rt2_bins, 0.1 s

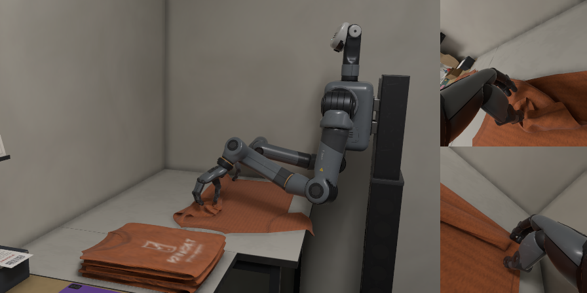R 587 -212 25, 24 2 -97, 97 7 24, 42, tips 17 17 123, 26 76 125, 6 76 125, -15 76 121. L 515 266 56, -1 0 -100, -79 -62 1, 45, tips 16 -16 124, 26 -77 125, 6 -78 124, -15 -77 121. Base. Camera -28 1738 550, 32 -93 -18, -95 -33 3

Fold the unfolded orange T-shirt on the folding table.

0 128 128 128 128 128 128 139 128 128 128 128 128 128 128 128 128 128 128 128 128 128 123 128 128 129 136 128 128 128 128 128 128 128 128 128 128 128 128 128 128 128
